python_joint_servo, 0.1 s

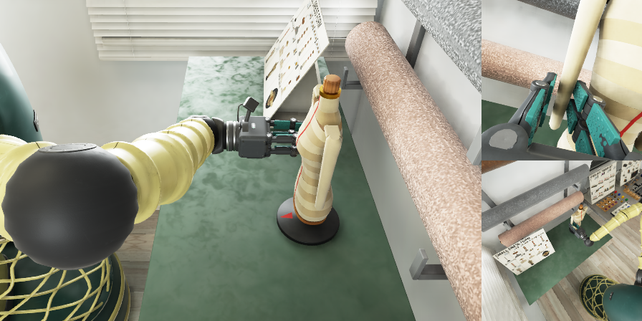R joints 132 55 32 132 3 85 120, 751 -361 176, 93 -36 -2, -36 -93 -1, 27. Torso joints 407. Base. Camera 373 -929 698, 28 70 -66, 93 -36 1
arm.servo_j([2.308, 0.963, 0.564, 2.310, 0.049, 1.486, 2.103])
arm.gripper.move(0.027)
torso.move(0.407)
base.move(0.000, 0.000, 0.000)

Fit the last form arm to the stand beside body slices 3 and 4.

arm.servo_j([2.309, 0.965, 0.563, 2.320, 0.047, 1.493, 2.102])
